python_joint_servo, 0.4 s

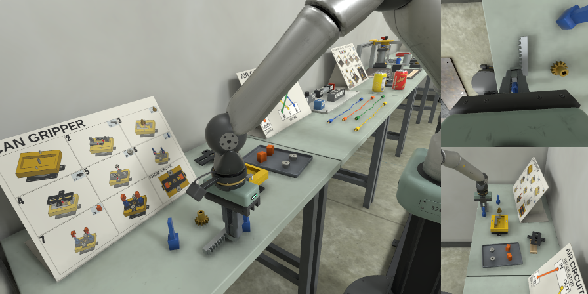R joints 36 42 -3 94 3 45 137, 481 -341 833, 0 1 -100, 5 -100 -1, 11. Torso joints 478. Camera 804 -42 1229, -65 -64 -41, -67 73 -8
arm.servo_j([0.621, 0.725, -0.054, 1.644, 0.053, 0.781, 2.389])
arm.gripper.move(0.011)
torso.move(0.478)

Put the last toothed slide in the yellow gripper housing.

arm.servo_j([0.637, 0.576, -0.081, 1.635, 0.057, 0.937, 2.349])
arm.gripper.move(0.000)
